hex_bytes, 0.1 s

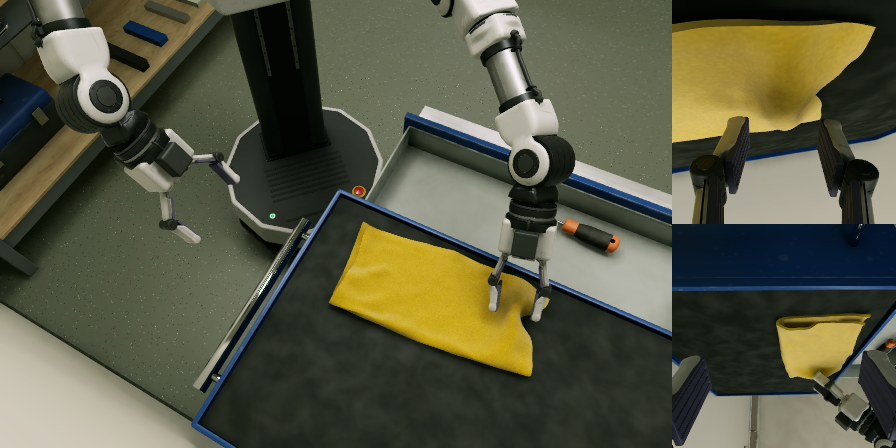R -210 649 383, 51 83 -24, 43 0 90, 96. L 231 757 269, -10 72 -69, 92 -21 -34, 48. Camera 1766, -5 88 48, 100 5 0

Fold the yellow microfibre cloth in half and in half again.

8008008008008008000007BB8027728068077FC7C7
